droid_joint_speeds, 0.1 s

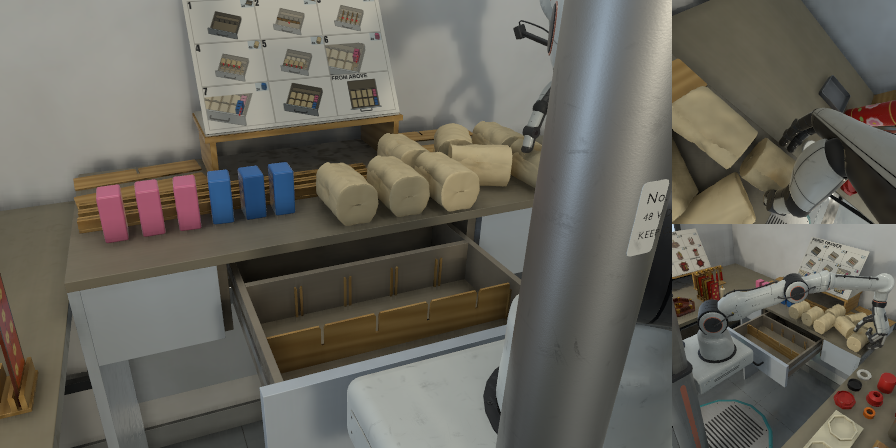R joints 36 65 31 -42 102 19, 656 -430 196, -14 48 -87, 0 -87 -49, 83, tips 21 15 177, 33 119 178, 9 119 178, -14 57 94, -30 56 84. Torso joints 510. Base. Camera -231 335 583, 85 -30 -44, -34 -94 -1

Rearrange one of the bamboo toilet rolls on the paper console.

[0.01, -0.05, 0.05, 0.01, -0.03, 0.04, 0.37, 0.000, 0.000, 0.000, 0.000, 0.000, 0.000, 0.000, 0.000, 0.000, 0.000, 0.000, 0.000, 0.000, 0.000, 0.000, 0.000, 0.000, 0.000, 0.00]
